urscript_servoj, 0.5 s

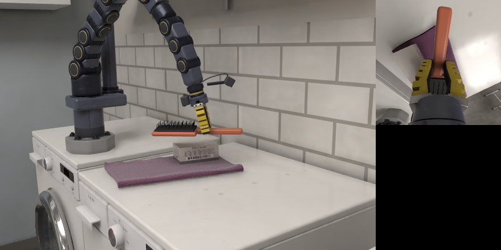R joints -20 15 3 24 8 9 -40, 444 175 128, 16 19 -97, 75 -66 -1, 19. Camera 1329 -448 353, -83 53 -20, 54 84 -2
servoj([-0.3553, 0.2686, 0.0532, 0.4146, 0.1464, 0.1569, -0.6997])
rq_move(199)

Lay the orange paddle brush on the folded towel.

servoj([-0.2737, 0.2637, 0.2290, 0.4420, -0.1503, 0.1643, -1.2661])
rq_move(235)
